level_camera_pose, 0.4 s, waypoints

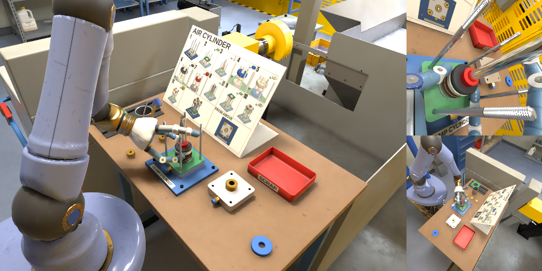R -43 560 621, 90 44 -6, 7 -27 -96, 83, tips 0 -47 147, 71 41 147, -17 11 147. Base. Camera 646, 2 64 77, 100 -3 0
R489640405590544494507473404083t500500500i500500500m500500500 B500500500

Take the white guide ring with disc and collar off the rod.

R489638405590544494507473404068t500504500m504496498
